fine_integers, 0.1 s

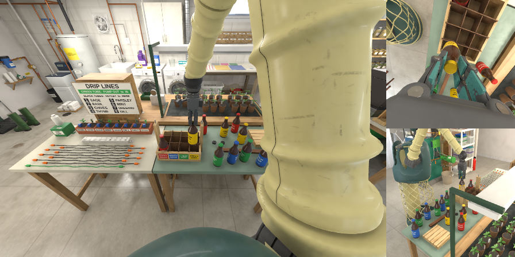R 664 -300 1099, 1 0 -100, 89 -46 1, 26. Base. Camera 127 -38 1515, 70 -34 -62, -44 -90 0
66378,-30005,109944,26842,16222,91,2645,0,0,0

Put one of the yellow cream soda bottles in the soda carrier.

64741,-30233,109417,26886,16223,7,48,0,2,1
